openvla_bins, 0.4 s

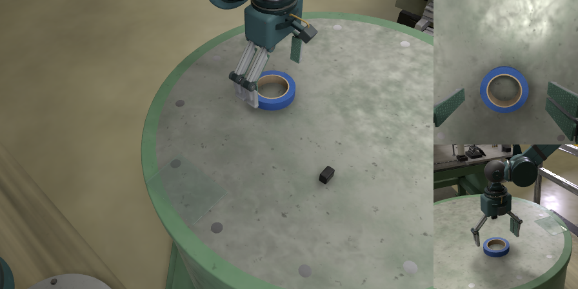R 130 -151 927, 10 60 79, -70 61 -38, 164. Camera 707, -10 -60 -79

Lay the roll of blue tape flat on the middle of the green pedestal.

129 132 138 128 128 128 211
